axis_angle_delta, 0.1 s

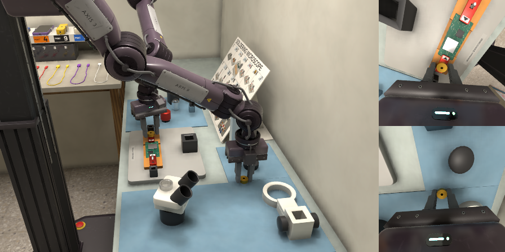R 526 -174 17, 0 0 -100, 100 1 0, 24. L 261 73 51, 1 0 -100, -94 -34 -1, 32. Base. Camera 269 -968 655, 10 86 -49, 99 -12 -1

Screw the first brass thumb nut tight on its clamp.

right position: 0.0 0.0 0.0; rotation: -0.08 -1.00 -0.05 0.1; gripper: 1.2
left position: 0.0 0.1 0.0; gripper: 2.6
base: 0.0 0.0 0.0
